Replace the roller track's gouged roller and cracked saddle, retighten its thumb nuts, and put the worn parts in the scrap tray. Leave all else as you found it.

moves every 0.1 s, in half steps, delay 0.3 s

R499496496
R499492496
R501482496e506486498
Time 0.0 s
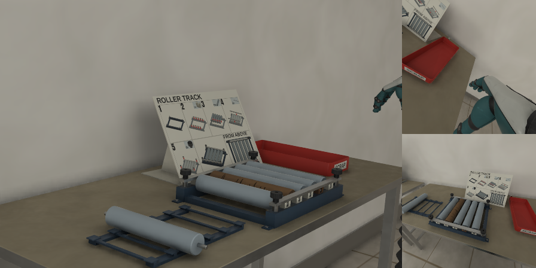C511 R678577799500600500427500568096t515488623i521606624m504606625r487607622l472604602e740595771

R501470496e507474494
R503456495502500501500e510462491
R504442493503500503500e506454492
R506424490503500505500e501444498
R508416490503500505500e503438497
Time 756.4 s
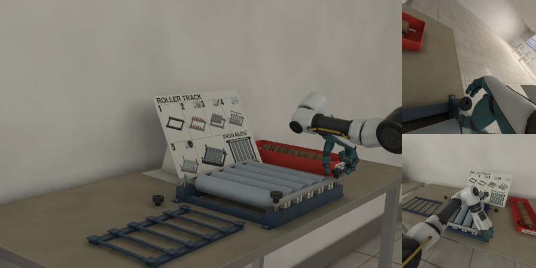C511 R610609697500600500596500527048t515514624i524578625m507578625r490540564l478540557e629563621

R501496498501430502500r500500501
R501496498501420502500
R501494498500416500500l501499501
R501496496500416500500
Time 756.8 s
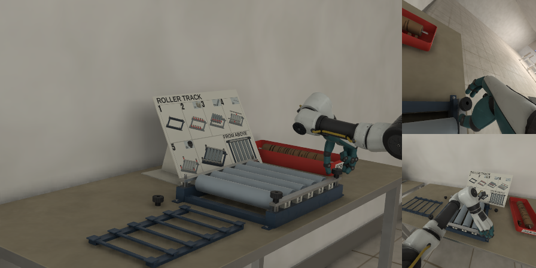C511 R610609697500600500589500545047t515515624i524578625m506578625r490540565l478540558e635567620

R501496498500418500500
R501496498501418502500
R499496498501416502500
R499496498501418502500
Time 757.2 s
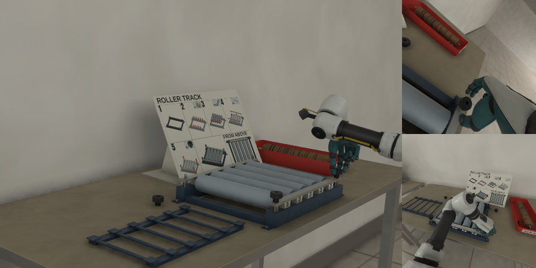C511 R610609697501600500553500585047t515515624i524578625m506578625r490540566l479539560e653574619

R499496498500418500500
R499496498498418501500
R499496496499416502500
R499494498499418502500
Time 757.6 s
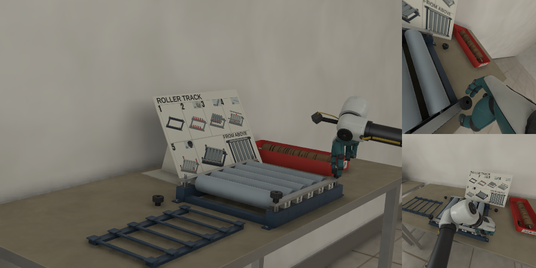C511 R610609697500600500502500600047t515515624i524578625m506578625r490540566l479539560e674569622

R502496499501418502500
R501496502499424502500
R501496502499430502500
R501494502500434500500
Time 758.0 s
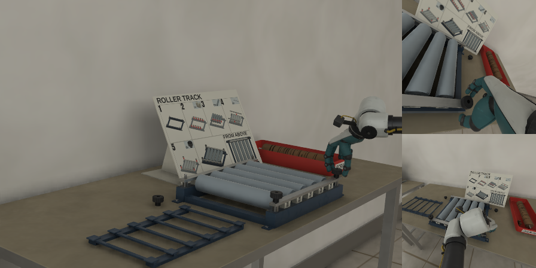C511 R610609697501600500449500586047t515515624i524578625m506578625r490540566l479539560e690553629

R501494502502436499500
R502494499500436500500
R499496498498432501500
R499496496500428500500
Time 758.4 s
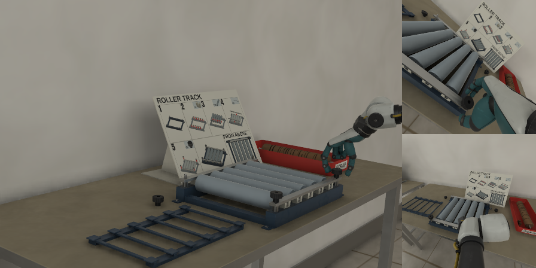C511 R610610697500600500415500553047t515515624i524578625m506578625r490540566l479539560e691542634

R497496495501432502500
R499496496501444502500
R499496496500464500500
hold
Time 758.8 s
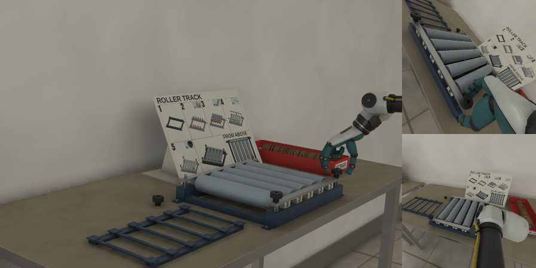C511 R611609697501600500401501512047t515515624i524578625m506578625r490540566l479539560e684547635

hold
hold
R503496495500500500500
R501496496t500502500i500498500m500498500
